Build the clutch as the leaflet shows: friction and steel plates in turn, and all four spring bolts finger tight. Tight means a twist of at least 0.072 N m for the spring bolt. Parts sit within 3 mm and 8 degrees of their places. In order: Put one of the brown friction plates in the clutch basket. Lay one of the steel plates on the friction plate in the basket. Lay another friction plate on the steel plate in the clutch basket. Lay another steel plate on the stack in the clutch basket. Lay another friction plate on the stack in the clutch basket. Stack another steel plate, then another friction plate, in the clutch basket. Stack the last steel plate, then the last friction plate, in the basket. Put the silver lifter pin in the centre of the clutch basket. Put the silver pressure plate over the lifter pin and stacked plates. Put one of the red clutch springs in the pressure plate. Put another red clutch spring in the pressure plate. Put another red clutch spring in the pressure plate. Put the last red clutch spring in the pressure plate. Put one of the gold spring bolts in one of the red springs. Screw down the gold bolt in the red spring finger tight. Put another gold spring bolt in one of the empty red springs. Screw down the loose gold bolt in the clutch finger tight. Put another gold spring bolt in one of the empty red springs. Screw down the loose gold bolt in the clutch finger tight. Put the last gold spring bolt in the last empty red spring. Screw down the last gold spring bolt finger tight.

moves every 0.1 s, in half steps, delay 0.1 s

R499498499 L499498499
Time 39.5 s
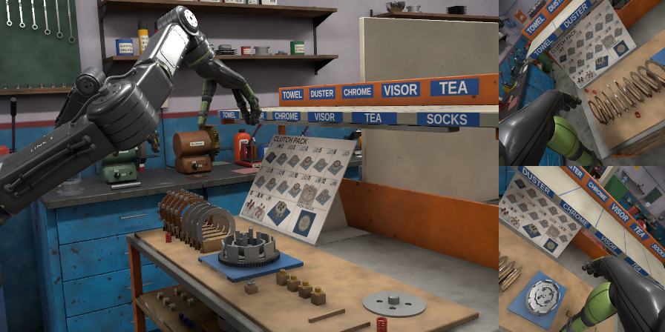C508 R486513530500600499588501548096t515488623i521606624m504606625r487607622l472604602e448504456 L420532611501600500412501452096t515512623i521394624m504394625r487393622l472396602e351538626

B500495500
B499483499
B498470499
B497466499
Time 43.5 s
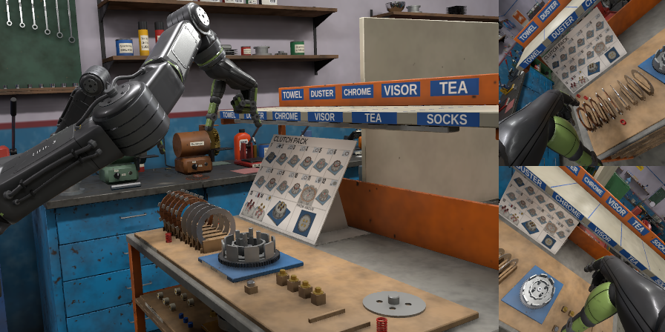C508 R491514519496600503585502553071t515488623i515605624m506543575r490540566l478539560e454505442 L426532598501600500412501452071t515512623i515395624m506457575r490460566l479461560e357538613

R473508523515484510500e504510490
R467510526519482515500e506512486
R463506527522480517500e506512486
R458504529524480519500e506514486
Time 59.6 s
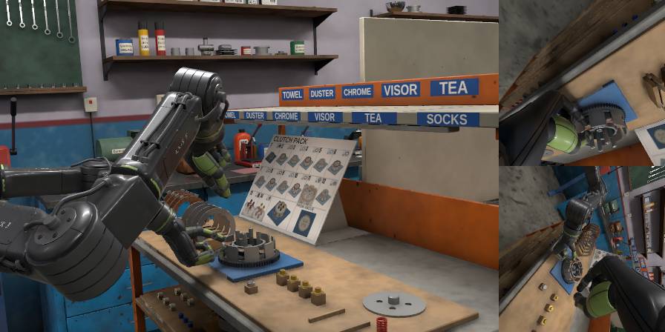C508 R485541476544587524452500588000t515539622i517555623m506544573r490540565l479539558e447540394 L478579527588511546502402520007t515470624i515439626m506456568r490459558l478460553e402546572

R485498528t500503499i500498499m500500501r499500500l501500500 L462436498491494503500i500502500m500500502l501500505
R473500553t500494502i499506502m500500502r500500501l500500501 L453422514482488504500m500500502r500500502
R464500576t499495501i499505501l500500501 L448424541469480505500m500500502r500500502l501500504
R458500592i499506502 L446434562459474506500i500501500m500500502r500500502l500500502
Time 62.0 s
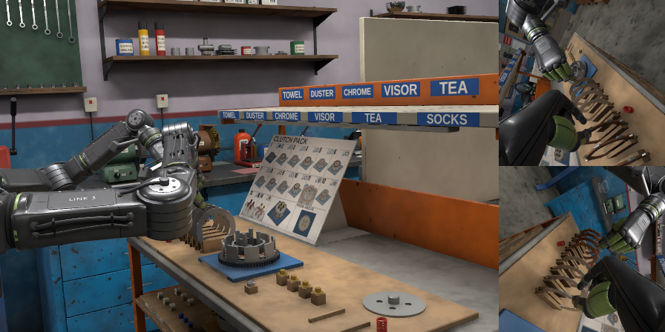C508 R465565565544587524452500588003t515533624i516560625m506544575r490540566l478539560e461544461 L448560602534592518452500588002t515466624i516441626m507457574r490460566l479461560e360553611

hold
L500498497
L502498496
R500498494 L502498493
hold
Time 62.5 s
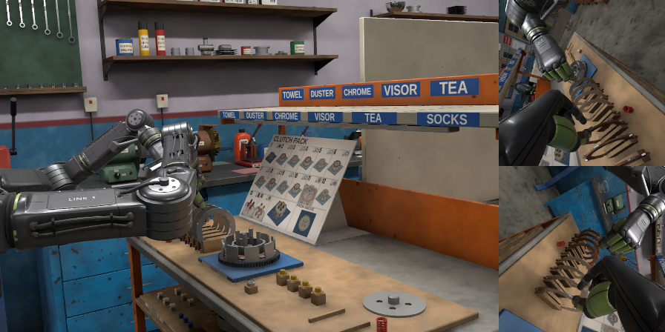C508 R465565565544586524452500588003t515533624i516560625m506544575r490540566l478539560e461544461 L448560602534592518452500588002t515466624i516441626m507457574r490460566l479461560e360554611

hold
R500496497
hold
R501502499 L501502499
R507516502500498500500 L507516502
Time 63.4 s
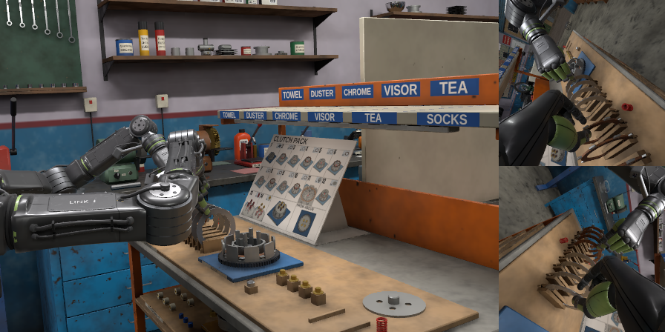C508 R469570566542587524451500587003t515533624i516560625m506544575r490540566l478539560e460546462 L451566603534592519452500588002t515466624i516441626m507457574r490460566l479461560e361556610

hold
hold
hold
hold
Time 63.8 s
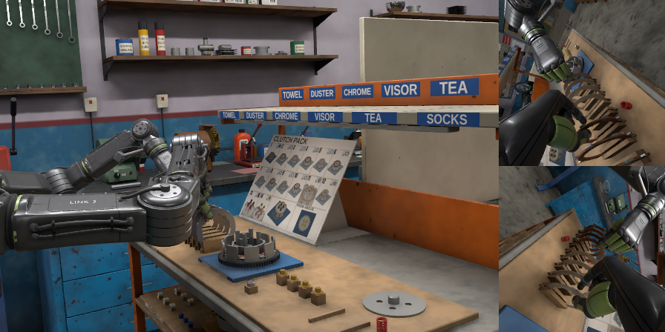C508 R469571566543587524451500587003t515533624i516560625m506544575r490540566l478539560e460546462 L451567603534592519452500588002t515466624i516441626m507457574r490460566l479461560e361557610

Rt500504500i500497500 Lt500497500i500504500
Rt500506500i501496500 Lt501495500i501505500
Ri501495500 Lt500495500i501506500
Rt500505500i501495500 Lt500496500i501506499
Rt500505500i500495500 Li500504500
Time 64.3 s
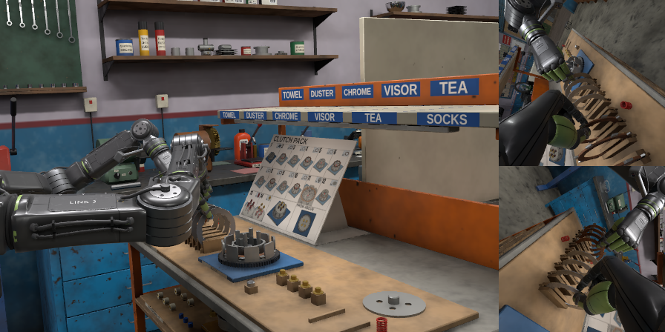C508 R469571566543587524451500587000t515538625i516556625m506544575r490540566l478539560e460546462 L451567603534592519452500588000t515462624i516445626m507457574r490460566l479461560e361557610

Rt500502500 Lt501496498i501505498r500500499
Rt500505498i500495498m500500499r500500499l500500499 Lt501491497i501509497m500500498r500500497l500500498
Rt501509496i502491496m500500497r500500497l501500497 Lt501488495i502511495m500500497l501500497
Rt501512495i502490495 Li502511496m500500497r500500497
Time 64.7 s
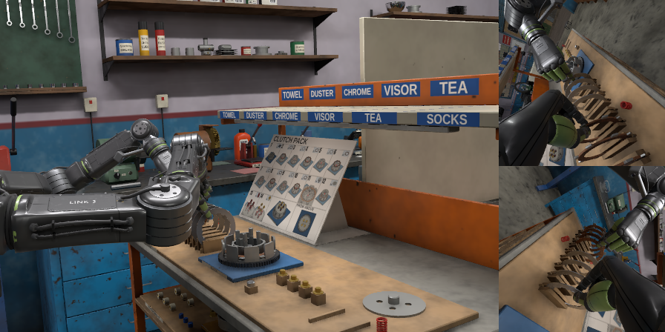C508 R469571566543587524451500587000t515540625i516553626m506544574r490540566l478539559e460546462 L451567603534592519452500588000t515461624i516447626m507456573r490460565l479461559e361557610

Rm500500497r500500497l501501497 Lm500500497r500500497l501499498
R497496497i502489496m500500497r500500497 L499496499m500500497r500500497l500500498
R497478497m500500497r500500497l500500498 L499480499t501489497i502512496m500500497r500500497l500500498
R497456497m500500497r500500497l500500498 L499460496
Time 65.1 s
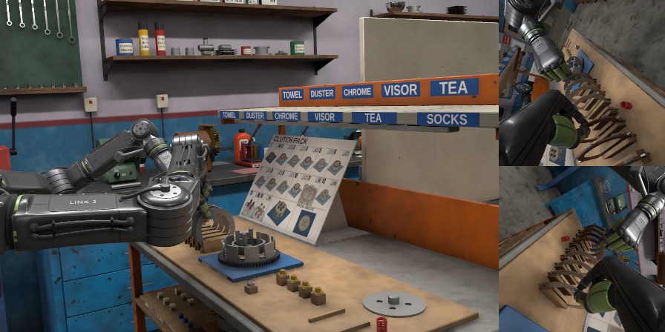C508 R469571566543587524451500587000t515542624i517553625m506544570r490540561l479540555e460546462 L451567604534592519452500588000t515460624i517447626m507456569r490460561l479460555e361556610

R496442496 L497446494m500500497r500499497l500499498
R489438491m500500497r500501497l500501498 L493442493
R476424484 L482434487m500500497l500499498
R461416476499498499500m500500497l500501498 L468424478r500499498l500499498
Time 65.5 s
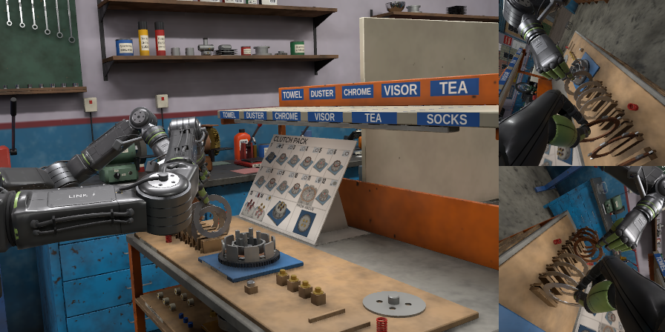C508 R468560565543587525451500587000t515542624i517553625m506544567r491540559l479540553e460541463 L450557603534592519452500588000t515460624i517447626m507456566r490459558l479459553e363552610

R464426465492490486500m500500497r499501499 L463422469508506500500
R477448456484482469500 L464426462518514499500t502489496m500499499r499499499
R500482453478474454500 L484454457533524497500
R518512458473468446500t502510497m500501499r500501499e500476483 L505488456545532495500
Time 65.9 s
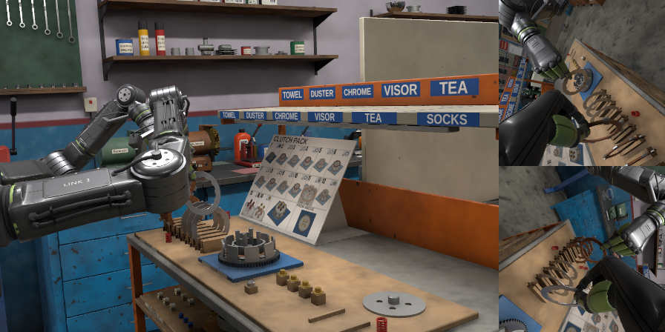C508 R462545559551583523445511583000t515542624i517553625m506544563r490542557l478541552e460531461 L443541598536590523457494590000t515460624i517447626m507456564r490458556l478458551e363544611

R528528460472466444500e502484479 L515508458554536496500
R528530460472466444500e502486476 L516512462554538496500
R525530457470466443500e503494475 L515512461554540496500
R525526457470468443500e505498470 L514512462552540494500
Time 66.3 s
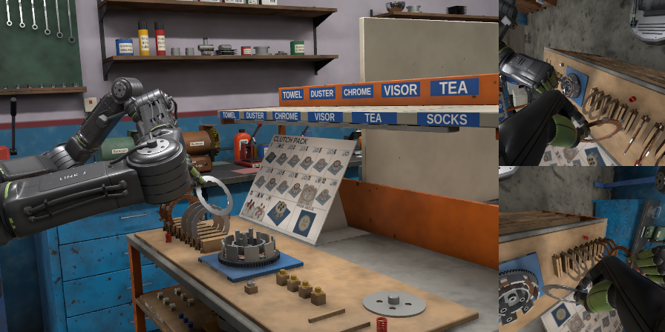C508 R468550550576560524440551561000t515541624i517553625m506545562r490542556l478541551e460527456 L446540590548576544480460590000t515460624i517447626m507455563r490458556l478458551e368540608

R528530457472468444500e505500465 L514514462552540494500
R529530458472466444500e505504462 L515514464552538494500
R531530457472466444500e504504458 L516512465552538494500
R532532455472468444500 L516512465552538494500
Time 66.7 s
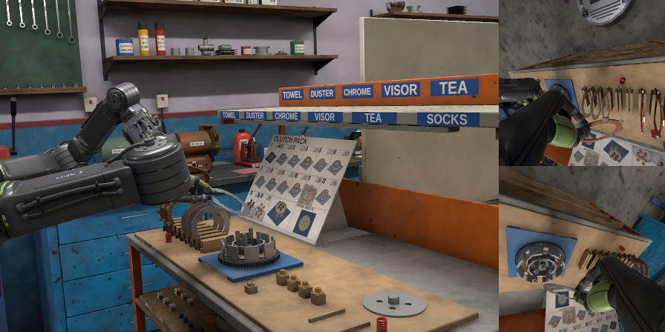C508 R475555541588530536458585532000t515541624i517553625m506545562r490542556l478541551e461527448 L450543582566552554502427568000t515460624i517447626m507455563r490458556l478458551e372539606

R528540460477472453500 L515514466552538494500
R526552467482478464500 L513514468552538494500
R522554474491488479500 L511512473544532497500
R515548483 L509508480531524498500
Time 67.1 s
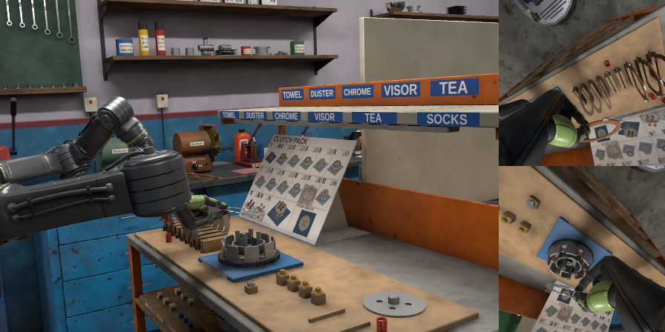C508 R481564533585506552488599509000t515541624i517553625m506545562r490542556l478541551e462530438 L455545575583527549513406531000t515460624i517447626m507455563r490458556l478458551e374538604

R506530492499500499500 L504502490518514499500
R500510497t503512496i501490496
L496498498
R497498500 L496498498499500499500
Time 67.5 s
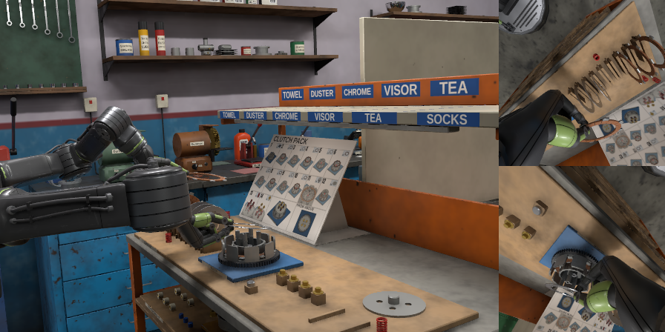C508 R484571531584503554491599507000t515541624i517553625m506545562r490542556l478541551e462534436 L457546572588519542515402513000t515460624i517447626m507455563r490458556l478458551e375538604

hold
hold
hold
hold
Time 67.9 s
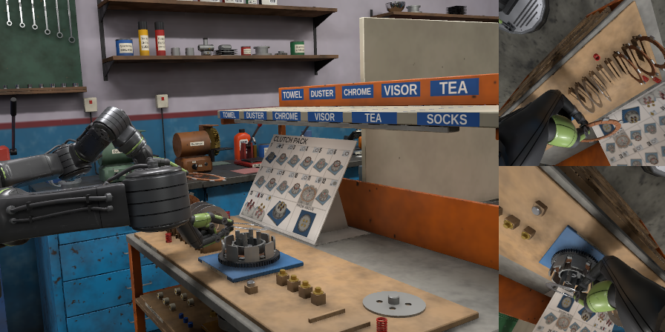C508 R484571531584504554491599507000t515541624i517553625m506545562r490542556l478541551e462534436 L457546572589519542514402514000t515460624i517447626m507455563r490458556l478458551e375538604

R497496503 L497498503
hold
hold
hold
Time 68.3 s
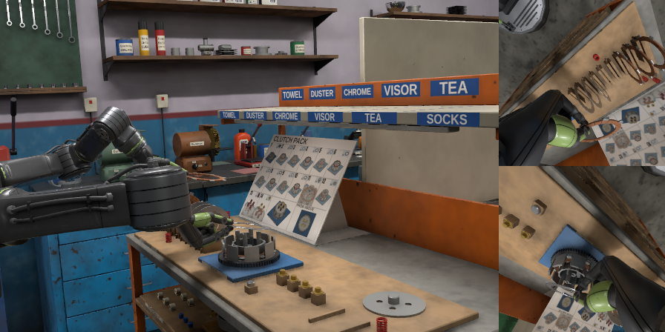C508 R484571532584504554491599507000t515541624i517553625m506545562r490542556l478541551e463534436 L456546572589519542514402514000t515460624i517447626m507455563r490458556l478458551e374538604

R497514500504504502500
R497528500507508504500
R497532500506506503500
R499528499
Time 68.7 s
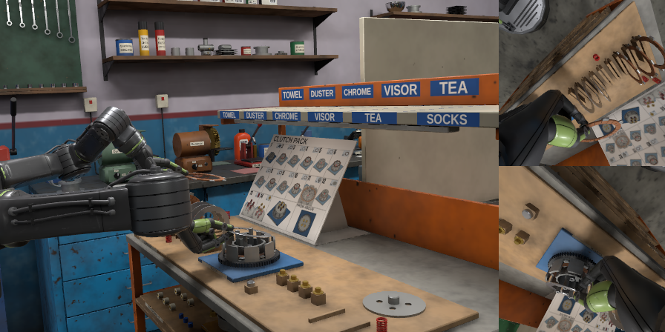C508 R483576532586504550489599511000t515541624i517553625m506545562r490542556l478541551e463538438 L457546572589519542514402514000t515460624i517447626m507455563r490458556l478458551e374538604

R497526497
R497520497500500500500
R497512500 Lt503489496i502511496r500499500
hold
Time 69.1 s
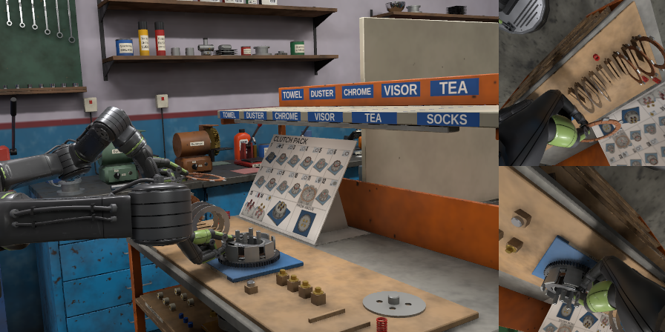C508 R483581532586504550489599511000t516541624i517553625m506545562r490542556l478541551e463540438 L456546572589519542514402514000t515460624i517447626m507455563r490458556l478458551e374538604

hold
R497496500t502509497i501493498
R496494498t500503499i500498499
R492492497t500499500i500501500
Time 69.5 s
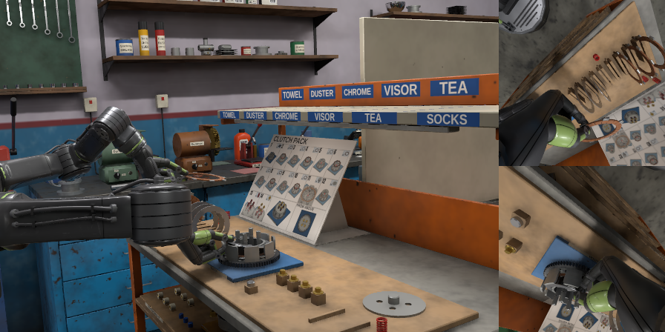C508 R483581532586504550489599511000t515541625i517553625m506545562r490542556l478541551e463541438 L457546572589519542514402514000t516460624i517447626m507455563r490457556l478458551e374538604

R487492493t500497500i500503500
R478492488t500496500i500503500
R472490485 L497498494
R469480485 L509504480
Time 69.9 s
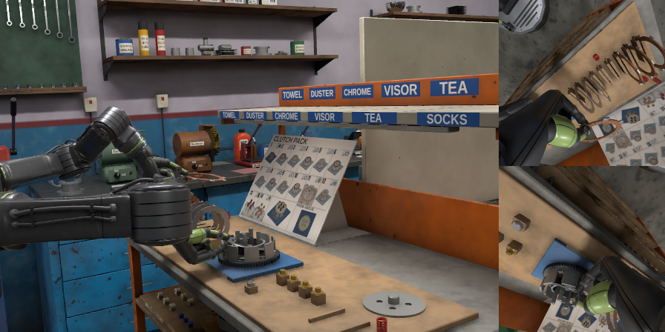C508 R479579529586504551489599511000t515537625i517556625m506545562r490542556l478541551e463540437 L456546572589519542514402514000t516460624i517447626m507455563r490457556l478458551e375538604

R472464482t500499500m500500501r500500501l500500501 L522510459500498500500
R478442471t500499500i499501500m500499505r500500503 L535516439499498499500
R487428454m500497506r500499503l501498505e491456459 L544518427497496497500
R507440432m500500505r500498507l500499503e483462427 L544520422
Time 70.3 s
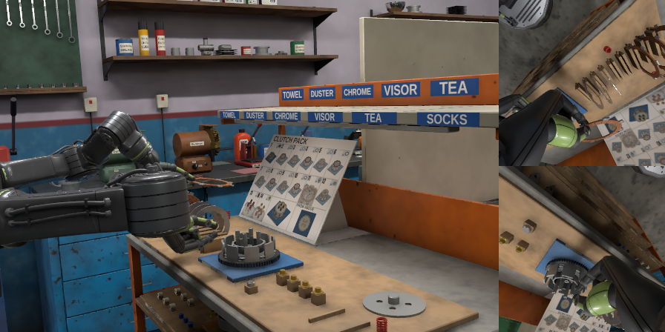C508 R475568523586504550489599511000t515535625i516558625m506543567r490542559l478541553e462533431 L464550560588519544513402516000t516460624i517447626m507455563r490457556l478458551e385539596

R527456419m500500503l501498504 L544520422497498500500
R537466412m500500502r500500504l501499503 L544520422496498498500
R537466412m500500502r500500502 L546522423497496497500
R536466413m500500502r500500502l500500502 L543526429497498497500
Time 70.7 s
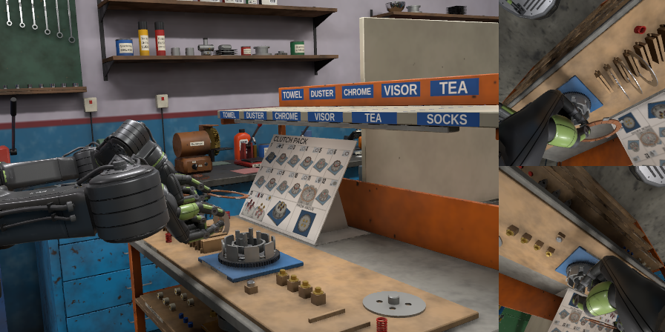C508 R481561506586504550489599511000t515535625i516558625m507543570r490540564l479539558e457531414 L473554545587520545513402518000t516460624i517447626m507455563r490457556l478458551e395539585

R534468417m500500502 L538530436497498497500
R527474433m500500502 L529536453
R520482451m500500502l500500501 L521540467
R510488476m500500502 L513540482e509512480
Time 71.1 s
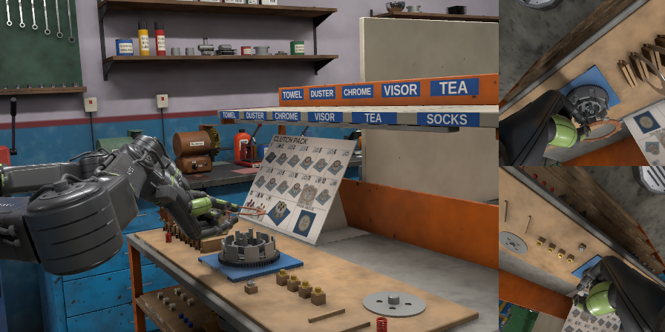C508 R488555490586504551489599512000t515535625i516558625m507543572r490540566l479539559e446533394 L482562532586519547511402519000t516460624i517447626m507455563r490457556l478458551e403542572

L509536492e504502490
L503520497e503496494
Le500498500
Re499498499
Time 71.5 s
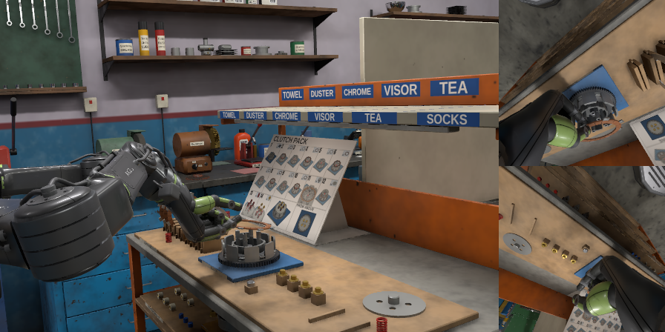C508 R489554488586504550489599512000t515535625i516558625m507543574r490540566l478539560e444534391 L484568530586519547511402519000t516460624i517447626m507455563r490457556l478458551e404543569

L497498500499500501500
hold
hold
hold
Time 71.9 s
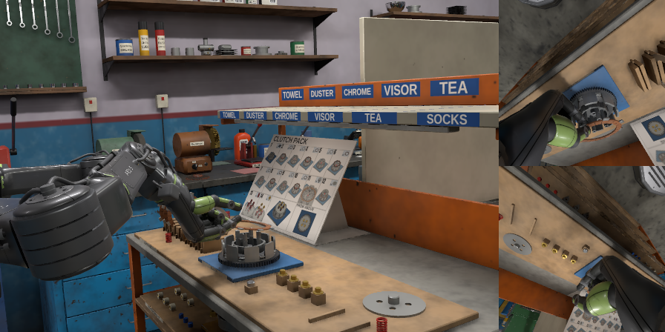C508 R489554488586504550489599512000t515535625i516558625m507543574r490540566l478539560e444534391 L484569530586520546512403520000t516460624i517447626m507455563r490457556l478458551e404543569

hold
R496496501 L496496501
L494496503
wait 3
L499512501
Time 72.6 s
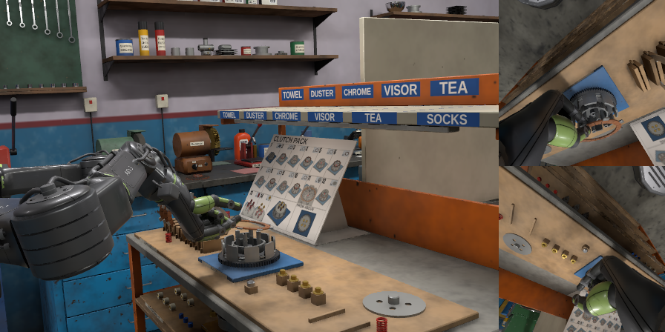C508 R489554488586504550489599512000t515535625i516558625m507543574r490540566l478539560e444533391 L483568530586520546512403520000t516460624i517447626m507455563r490457556l478458551e404543570

L500526500500502497500
L499528501
L497524500t504489496
L497522500
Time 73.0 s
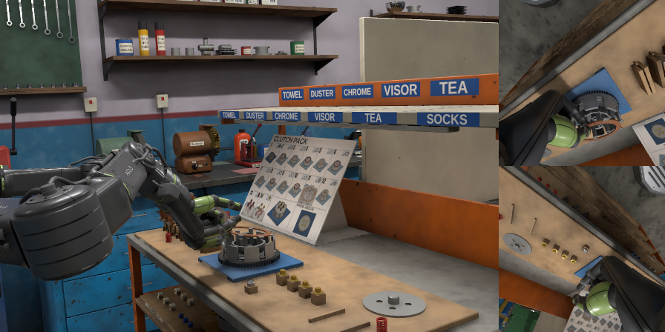C508 R489554488586504550489599512000t515535625i516558625m507543574r490540566l478539560e444533391 L484573530587519546511403520000t516460624i517447626m507455563r490457556l478458551e404546570

L496520501
L497516503
L497514500
L497508500
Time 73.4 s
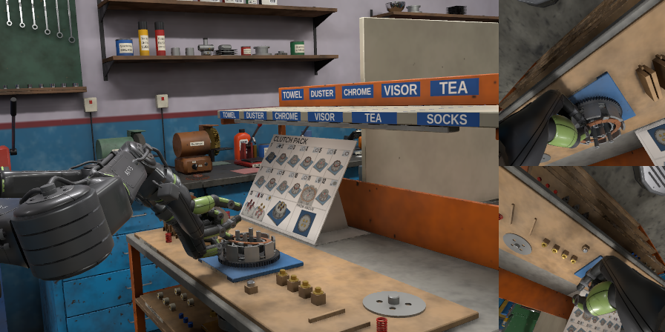C508 R489554488586504550489599512000t515535625i516558625m507543574r490540566l478539560e444533391 L484578530587519546511403520000t517460624i517447626m507455563r490457556l478458551e403548570

hold
hold
Rt500498500i500503500 L496496501t502492497i501508497
L496494501t500497499i500503499
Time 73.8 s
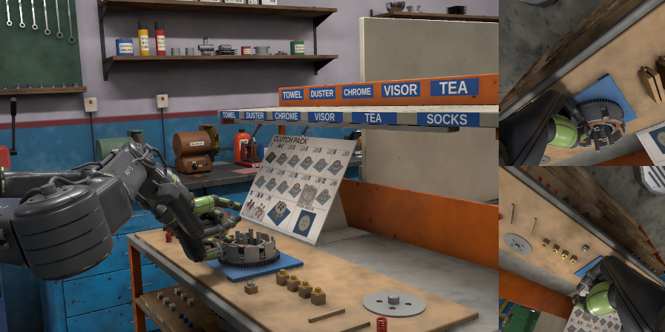C508 R489554488586504550489599512000t515535625i516558625m507543574r490540566l478539560e444533391 L484579530587519546511403520000t517460624i517447626m507455563r490457556l478458551e403549570

L493492498t500501500i500499500
L487492495t500503500i500497500
L478492488t501505500i500495500
L471492487t500505500i499494499m500501505r500501502l500501501
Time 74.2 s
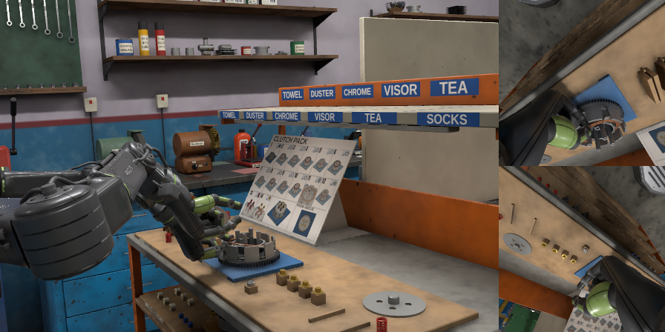C508 R489554488586504550489599512003t515534625i516560625m507543574r490540566l478539560e444533391 L481578528587519546511403520000t517464624i517444626m507455563r490457556l478458551e403548570

L469480485t499502500i499496500m500501504r500502506l501502505
L469462488499498501500i499499500m500501507r500500505l500501504
L463438493493496501500t499499500r500500503l500501502
R494496506 L456422506487492501500m500500505r500500502l500500502
